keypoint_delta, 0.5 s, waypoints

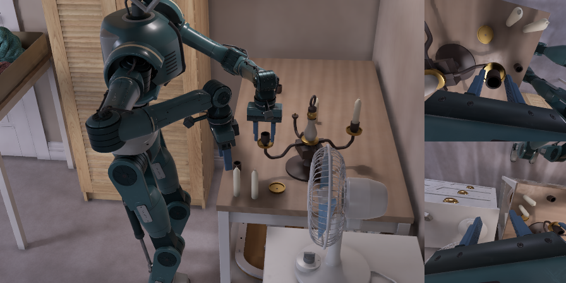R 8 858 1236, 9 100 1, -22 1 98, 60. L 140 963 1507, 0 100 0, -98 0 17, 42. Base. Camera 1940, -2 54 84, 100 3 0

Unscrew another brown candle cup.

R500500500 L500499500501501508498501493 B500500500
